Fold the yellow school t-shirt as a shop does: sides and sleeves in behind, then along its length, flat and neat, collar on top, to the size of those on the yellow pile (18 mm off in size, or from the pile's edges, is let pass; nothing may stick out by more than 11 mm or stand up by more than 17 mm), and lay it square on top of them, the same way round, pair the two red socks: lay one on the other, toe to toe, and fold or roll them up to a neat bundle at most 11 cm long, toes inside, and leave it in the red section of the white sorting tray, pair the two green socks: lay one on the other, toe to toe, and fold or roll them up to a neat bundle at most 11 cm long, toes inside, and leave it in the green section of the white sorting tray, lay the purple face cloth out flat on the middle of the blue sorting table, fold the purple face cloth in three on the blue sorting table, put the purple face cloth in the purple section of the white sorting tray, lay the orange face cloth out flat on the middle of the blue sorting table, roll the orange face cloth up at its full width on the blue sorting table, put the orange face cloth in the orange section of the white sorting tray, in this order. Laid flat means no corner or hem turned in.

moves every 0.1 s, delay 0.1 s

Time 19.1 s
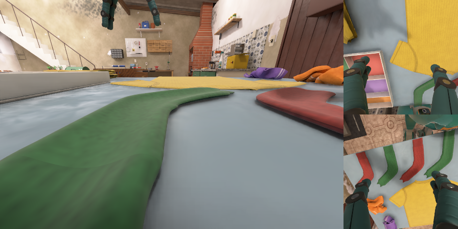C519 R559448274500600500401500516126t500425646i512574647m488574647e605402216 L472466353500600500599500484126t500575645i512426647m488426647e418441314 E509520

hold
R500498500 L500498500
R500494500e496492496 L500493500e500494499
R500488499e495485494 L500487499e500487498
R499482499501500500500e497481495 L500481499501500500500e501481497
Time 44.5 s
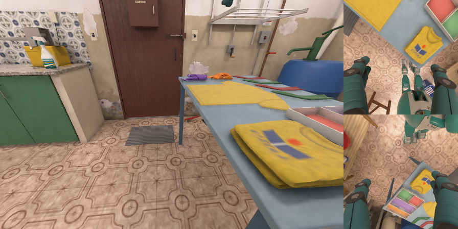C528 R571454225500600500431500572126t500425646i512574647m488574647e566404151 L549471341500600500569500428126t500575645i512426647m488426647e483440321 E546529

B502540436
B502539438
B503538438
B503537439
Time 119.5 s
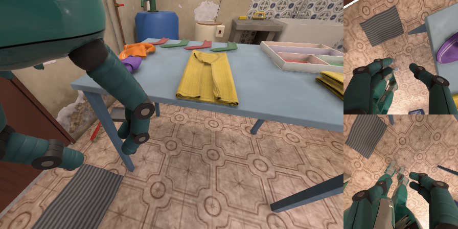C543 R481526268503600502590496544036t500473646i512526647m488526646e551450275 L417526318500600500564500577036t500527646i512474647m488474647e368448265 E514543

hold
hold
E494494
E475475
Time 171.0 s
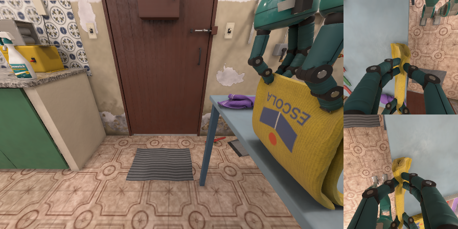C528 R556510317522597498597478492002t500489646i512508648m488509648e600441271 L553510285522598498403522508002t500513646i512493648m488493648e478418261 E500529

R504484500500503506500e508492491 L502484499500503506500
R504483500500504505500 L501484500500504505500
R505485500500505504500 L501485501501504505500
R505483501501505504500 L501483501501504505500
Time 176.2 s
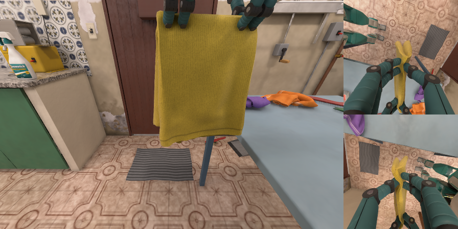C528 R530488315500600501519500402001t500490646i512508647m488509648e589427270 L499488309500600500480500598001t500512646i512494648m488494647e435416271 E500529

R482500495500510501500 L480499506500510501500
R483500495500509500500 L482499506500510501500
R486500496500508500500 L485500505500508500500
R489500497500506500500 L489501503500506500500
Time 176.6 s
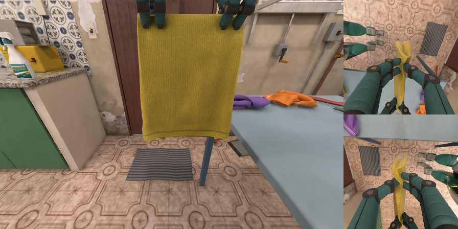C528 R522488313500600501505501400001t500490646i512507647m488509648e584426272 L491488312500600500495500600001t500512646i512494648m488494647e429417271 E500529

R493500497500504500500 L493501501500504500500
R496500498 L496500500
R499500499500501500500 L499500500
hold
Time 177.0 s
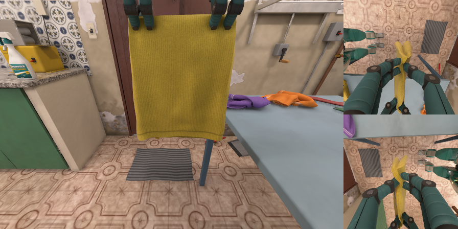C528 R519488312500600501500501400001t500490646i512507647m488509648e583426272 L488488312500600500500500600001t500512646i512494648m488494647e427417271 E500529

hold
hold
hold
hold
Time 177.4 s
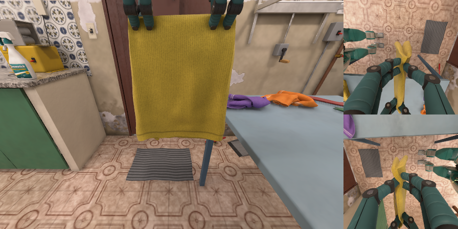C528 R520488312500600501500501400001t500490646i512507647m488509648e583426272 L488488313500600500500500600001t500512646i512494648m488494647e427417271 E500529

hold
hold
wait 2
B499500497
B498501491
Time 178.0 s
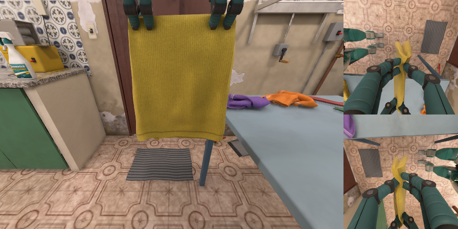C528 R520488312500600501500501400001t500490646i512507647m488509648e583426272 L488488313500600500499500600001t500512646i512494648m488494647e427417271 E500529

B497502484
B495502478
B493502471
B492503464
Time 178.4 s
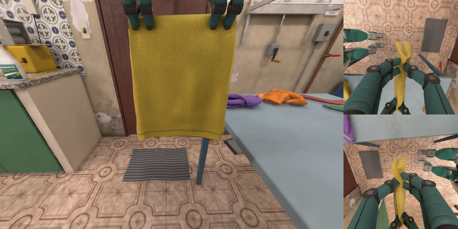C528 R520488312500600501500501400001t500490646i512507647m488509648e583426272 L488488313500600500499500600001t500512646i512494648m488494647e427417271 E500529

B491504458
B489504452
B488504447
B487505442
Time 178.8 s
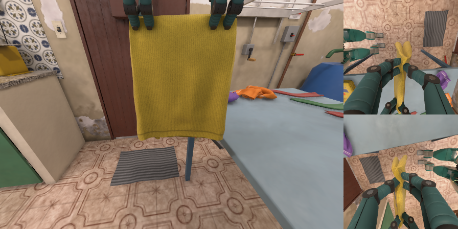C528 R520488312500600501500501400001t500490646i512507647m488508648e584426269 L488488313500600500499500600001t500512646i512494648m488494647e429417271 E500529

B486506437
B485506432
B484506428
B483507425
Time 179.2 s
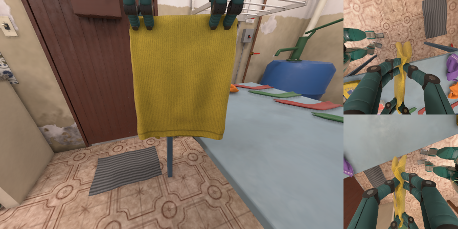C528 R520488312500600501500501400001t500490646i512507647m488508648e585426269 L488488313500600500499500600001t500512646i512494648m488494647e429417272 E500529

B482508422
B482508419
B482508417
B481508415
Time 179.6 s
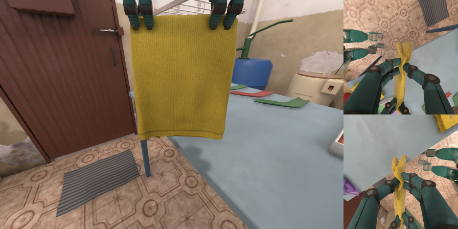C528 R520488312500600501500501400001t500490646i512507647m488508648e585426268 L488488313500600500499500600001t500512646i512494648m488494647e429417272 E500529

B481508414
B481508414
B481508414
B481508416
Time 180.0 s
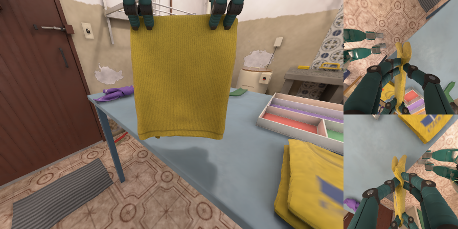C528 R520488312500600501500501400001t500490646i512507647m488508648e585426268 L488488313500600500499500600001t500512646i512494647m488494647e429417272 E500529

B482508417
B482507419
B483507421
B483507423
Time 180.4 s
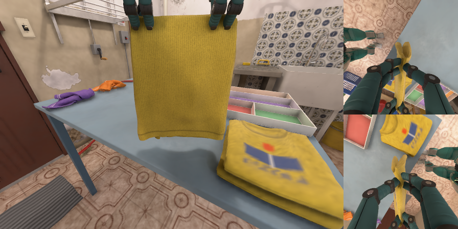C528 R520488312500600501500501400001t500490646i512507647m488508648e585426269 L488488313500600500499500600001t500512646i512495647m488494647e429417272 E500529

B484507427
B485506431
B485506435
B486505440
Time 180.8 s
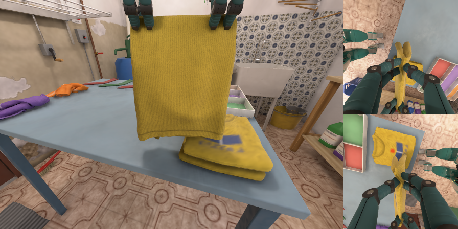C528 R520488312500600501500501400001t500490646i512507647m488508648e583426272 L488488313500600500499500600000t500512646i512495647m488494647e427417271 E500529

B488505445
B489504450
B490504457
B492503463
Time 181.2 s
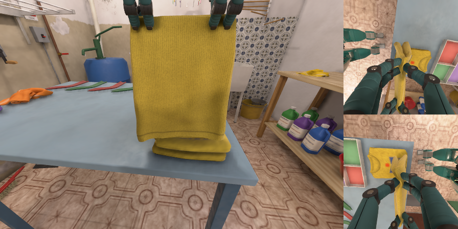C528 R520488312500600501500501400000t500490646i512507647m488508648e584426270 L488488313500600500499500600000t500512646i512495647m488494647e428417271 E500529

B493503469
B494502475
B496501482
B498501489
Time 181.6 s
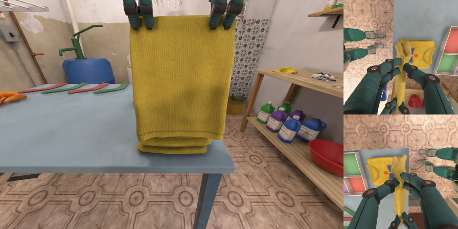C528 R520488312500600501500501400000t500490646i512507647m488508648e583426272 L488488313500600500499500600000t500512646i512495647m488494647e427417271 E500529

hold
hold
hold
hold
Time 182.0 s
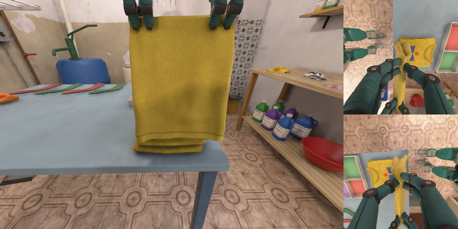C528 R520488312500600501500501400000t500490646i512507647m488508648e583426272 L488488313500600500499500600000t500512646i512495647m488494647e427417271 E500529

hold
L500500500
hold
hold
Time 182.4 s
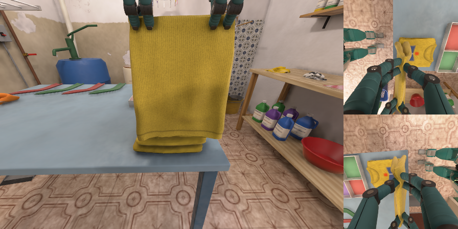C528 R520488312500600501500501400000t500490646i512507647m488508648e583426272 L488488313500600500499500600000t500512646i512495647m488494647e427417271 E500529

hold
R500500500
R499500503501500500500 L499500503501500500500
R498501507 L497500507
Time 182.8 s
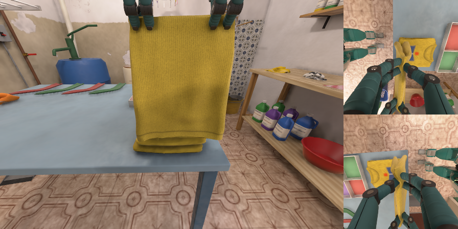C528 R519488312500600501500501400000t500490646i512507647m488508648e582426272 L488488313500600500499500600000t500512646i512495647m488494647e427417271 E500529

R497501512502500500500 L495500510502500500500
R496500515503500500500 L494500513503499500500
R495500515504499500500 L494500515504499500500
R494500515504499500500 L494500515504500500500
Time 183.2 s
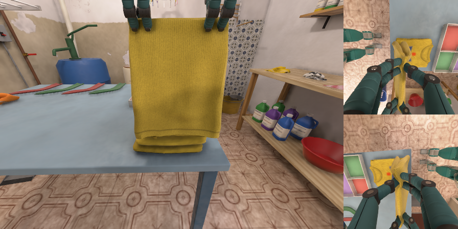C528 R518488317500600504500504400000t500490646i512507647m488508648e580427274 L486488317500600504499496600000t500512646i512495647m488494647e427418271 E500529

R494500516503500500500 L494500514504500500500
R494499516503500500500 L494500514504499500500
R494500516504499500500 L495499515503499500500
R495500515504499500500 L495498516503500500500
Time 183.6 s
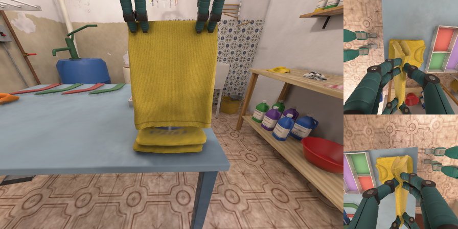C528 R515488324500600509501509400000t500490646i512507647m488508648e575428275 L484488324500600509498491600000t500512646i512495647m488494647e427419272 E500529

R496500515504500500500 L496499516504500501500
R497500515503500501500 L497500515504499501500
R497500516503500501500 L498501514504499500500
R498500517504499500500 L498501514504500500500
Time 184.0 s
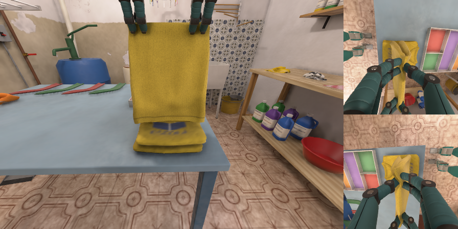C528 R514488331499599513502513401000t500490646i512507647m488508648e572429277 L482488331499599514497486599000t500512646i512495647m488494647e428421273 E500529

R498499517504499500500 L498501515504500500500
R498499516504500500500 L498501515503500500500
R499500516504500500500 L498500515504500500500
R499501516504500500500 L499500516504500500500
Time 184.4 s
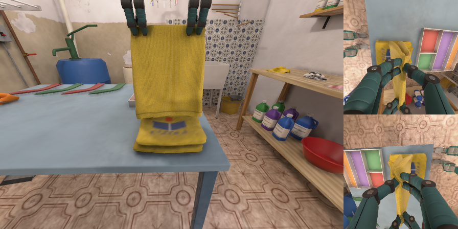C528 R513488338499598519503519402000t500490646i512506647m488508648e569431278 L481489337499598519497481598000t500512646i512495647m488494647e429422274 E500529

R499501515504500500500 L499500516504500500500
R499501515505500500500 L499500516505500500500
R499501515505500500500 L498500516505500500500
R499501515505500500500 L498501516505500500500
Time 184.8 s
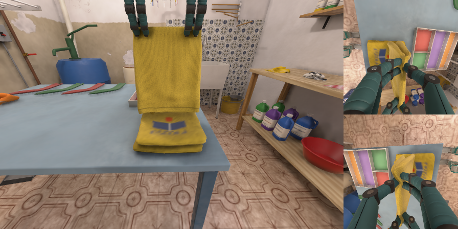C528 R512489345499597525503525403000t500490646i512506647m488508647e567432279 L481489344499597525497475597000t500512646i512495647m488494647e430424276 E500529

R499501516505500501500 L498501517505500500500
R500502517504500501500 L498500517505500500500
R500502518504500500500 L499501516504500500500
R499502518505500500500 L498502516504500501500
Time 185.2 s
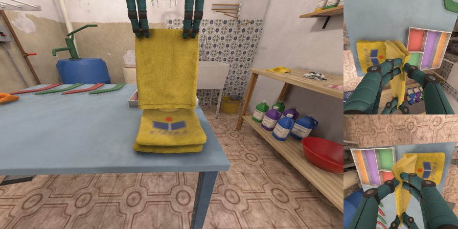C528 R512489352499595531503531405000t500490646i512506647m488508647e564434280 L480489352499595532497468595000t500512646i512495647m488494647e432426277 E500529

R500502517505500500500 L498503516505500501500
R500501516505500500500 L500503515505500500500
R500501514504500500500 L500502514504499500500
R500502512504500500500 L500501513504499500500
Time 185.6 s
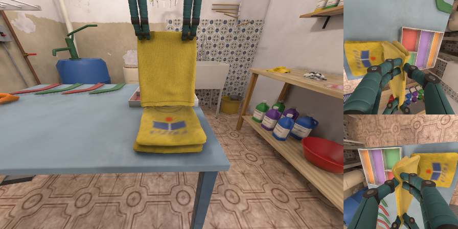C528 R512490360499593537503537407000t500490646i512506647m488508647e561437282 L480490358499593537497463593000t500512646i512495647m488494647e435429279 E500529

R500502509 L501501510503500500500
R500500507502500500500 L501501507502500500500
hold
hold
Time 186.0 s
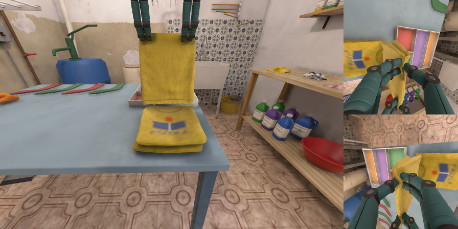C528 R512490363499592540503540409000t500490646i512506647m488508647e560438282 L480490362499591540497460591000t500512646i512495647m488494647e436430279 E500529

hold
R501500500
hold
hold
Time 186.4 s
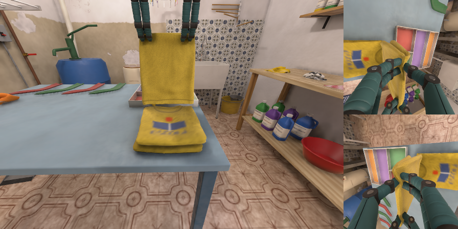C528 R512490363499591540503540409000t500490646i512506647m488508647e560438282 L480490362498591541497459591000t500512646i512495647m488494647e436430279 E500529

hold
hold
hold
hold
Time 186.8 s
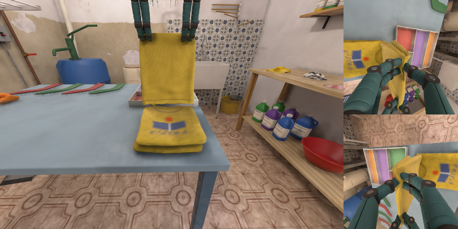C528 R512490363499591540503540409000t500490646i512506647m488508647e560438282 L480490362499591541497459591000t500512646i512495647m488494647e436430279 E500529

R500500500
hold
hold
R500500504501501500500 L500500504501500500500
R500500509503501501500 L500500509503500500500
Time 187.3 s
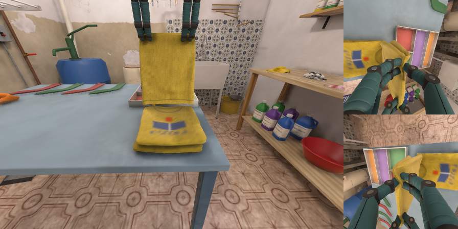C528 R512490364499591541503541409000t500490646i512506647m488508647e560438282 L480490362499591541496459591000t500512646i512495647m488494647e436430279 E500529

R500500514504500501500 L501501514504501500500
R501500516505500500500 L501502516505501500500
R500501515505500500500 L501502515505500500500
R500502512505500500500 L501501512505500500500
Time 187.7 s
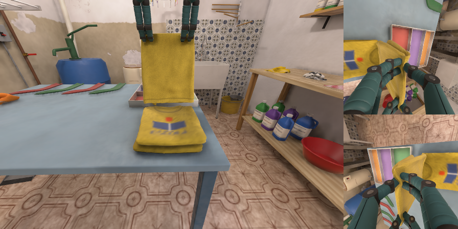C528 R512490370498589546502546411000t500490646i512506647m488508647e557440283 L481491368499589546497454589000t500512646i512495647m488495647e439433281 E500529

R500502509505500500500 L501501509505500500500
R501503506505500500500 L500502506505500500500e501496498
R500506502504500500500 L500505502504500500500e499495498
R500508498503500500500 L500507499503500500500
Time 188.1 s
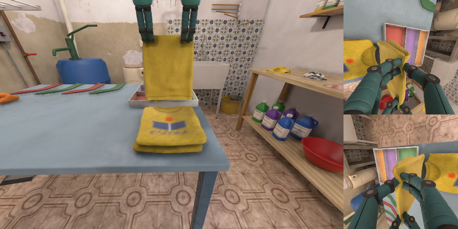C528 R512491373498586551503551414000t500490646i512506647m488508647e558441283 L481492372499586551497449586000t500512646i512495647m488495647e439433281 E500529

R500511496 L498511496
R500511495 L498511494
R500510493 L499509492
R501508490e508495498 L500506490
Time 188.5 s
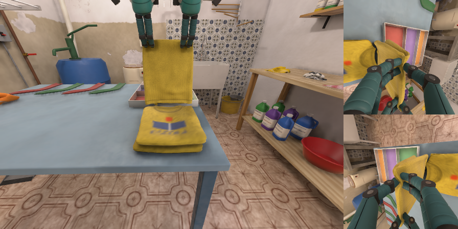C528 R512496371498584553503553416000t500490646i512506647m488508647e561441283 L481496370499584553497447584000t500512646i512495647m488495647e437432280 E500529

R501505489e508492497 L501503488
R500504488 L501503487
R500504487 L501504486
R501503487 L500503487
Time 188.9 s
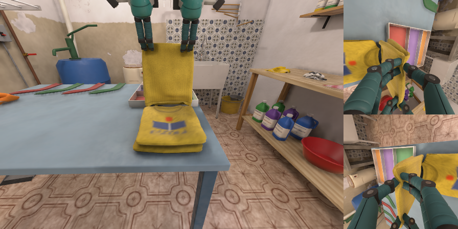C528 R512498367498584554503554416000t500490646i512506647m488508647e564439282 L481497366499584554497446584000t500512646i512495647m488495647e435429279 E500529

R501502487 L501502488
R502501487 L501502488
R501501487 L501502488
R501501487 L501503488
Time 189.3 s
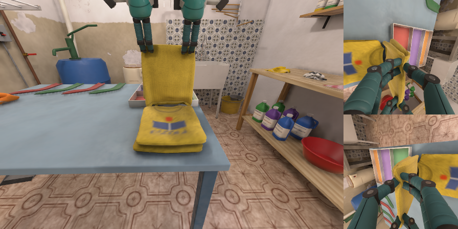C528 R513499361498584554503554416000t500490646i512506647m488508647e569435280 L481499360499584554497446584000t500512646i512495647m488495647e433426277 E500529

R501502487 L501503487
R502503488 L501503487
R501503488 L500502488
R501504489 L499503488501500500500
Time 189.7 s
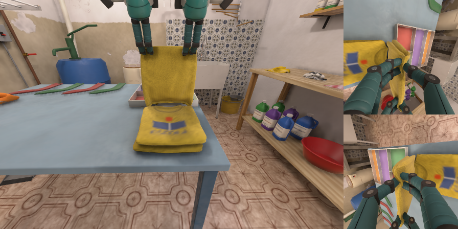C528 R513500356498584554503554416000t500490646i512506647m488508647e572433279 L482500354499584554497446584000t500512646i512495647m488495647e431423275 E500529

R501504489501500500500 L500504488
R502505489 L500506489
R501505489 L500506490
R500506489 L500505490501500501500
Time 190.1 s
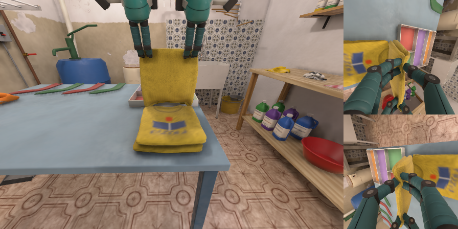C528 R513502351498584554503554416000t500490646i512506647m488508647e574432278 L482502350499584554497446584000t500512646i512495647m488495647e430421274 E500529

R500506489501500500500 L501505489
R501506490 L501506489
R501507489 L501507489e502496497
R501507489 L500507490e502495497
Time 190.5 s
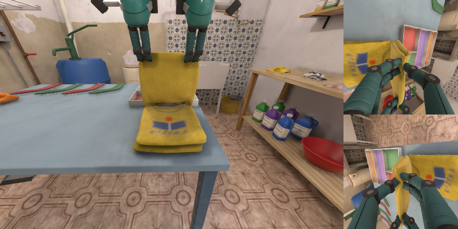C528 R513505346498583555503555417000t500490646i512506647m488508647e575432278 L482505345498583555497445583000t500512646i512495647m488495647e431420273 E500529

R501507489 L500507489501500500500
R501509489500500500500e502498499 L500510489
R501507491 L501506490
R501507491501500500500 L500507490
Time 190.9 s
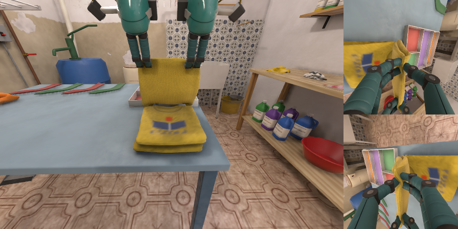C528 R514508342498583555503556417000t500490646i512506647m488508647e576431277 L482508341498583556497444583000t500512646i512495647m488495647e431418272 E500529

R501509491 L500509491500500500500
R500508491 L500509492
R499508491 L500509491501500500500
R499509490501500500500 L500510490
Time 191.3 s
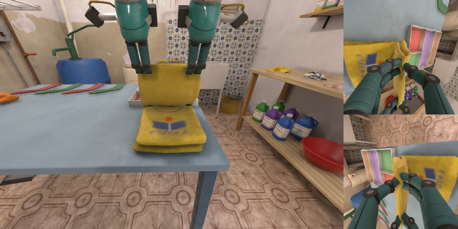C528 R514512338498583556503556417000t500490646i512506647m488508647e577432277 L482511337498583556497444583000t500512646i512495647m488495647e432419273 E500529

R500509490 L501510490
R500509491 L501509491501500500500
R501508492501500500500 L500509492
R501509492 L500509492
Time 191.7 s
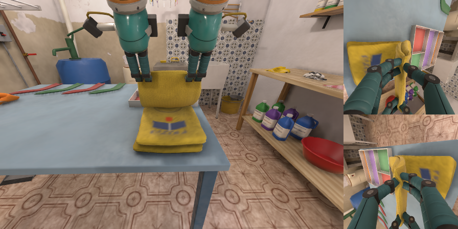C528 R514515334498582557503557418000t500490646i512506647m488508647e577433278 L482515333498582558497442582000t500512646i512495647m488495647e432420273 E500529

R501509493 L500509492
R500510493501500500500 L500510493501500500500e504502502
R500510493 L500510493
R501510493e498502501 L500509493501500500500
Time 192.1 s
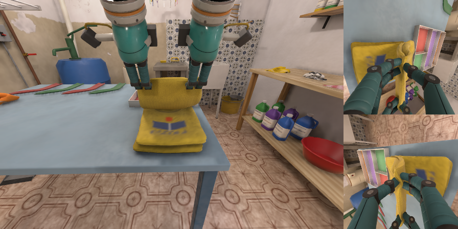C528 R514519331498581558503558419000t500490646i512506647m488508647e577435279 L482520330498581558497442581000t500512646i512495647m488495647e433421274 E500529

R501508493501500501500 L500508493
R500507494 L499508494
R501507496 L500506496
R501504498 L501504498501500500500
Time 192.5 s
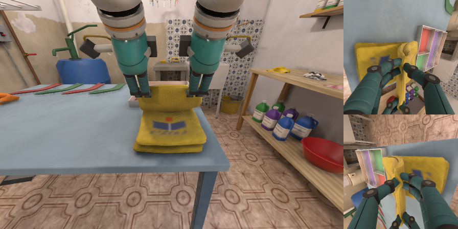C528 R514523328497581559502559419000t500490646i512506647m488508647e577436279 L482523327498581559497441581000t500512646i512495647m488495647e434423275 E500529

R500502498
R500501499 L500501499
hold
hold
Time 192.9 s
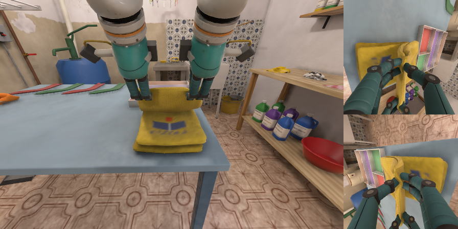C528 R514524328497581559502559419000t500490646i512506647m488508647e577437279 L483524326498580559497441580000t500512646i512495647m488495647e434423276 E500529

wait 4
R500502498 L500502499
R501504497501500499500 L501504497
R500506496 L501506495
R500507495501500500500 L501507494501500500500
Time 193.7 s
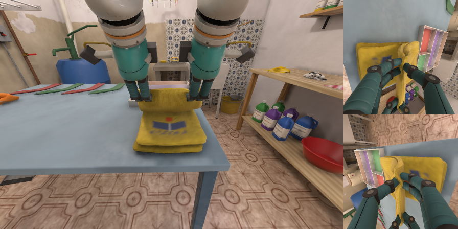C528 R514525327498581559503559420000t500490646i512506647m488508647e577438280 L483525326498581559497441580000t500512646i512495647m488495647e434424276 E500529

R500508494 L500508493
R500509494501500500500 L501509493501500500500
R500509495 L500508494
R501510494501500500500 L500508494501500500500
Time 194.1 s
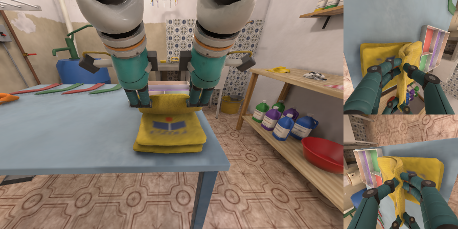C528 R514529324498580560503560420000t500490646i512506647m488508647e576440281 L483529323498580560497440580000t500512646i512495647m488495647e435427278 E500529

R501509494e496504502 L500508494e505504502
R500509493501500500500 L500509494
R500508494501500500500 L500509494501500500500
R501510494 L500510494
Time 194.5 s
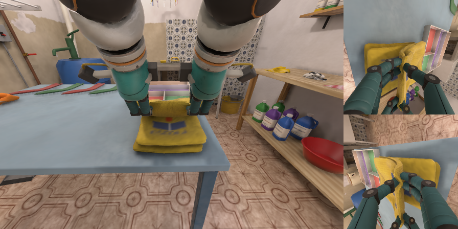C528 R514533322498579561503561421000t500490646i512506647m488508647e575442282 L483532321498579561497439579000t500512646i512495647m488495647e436429279 E500529

R501510494501500500500 L500508495501500500500
R501509495 L500507495
R501509495501500500500 L500509494501500501500
R500509495501500500500 L500509495
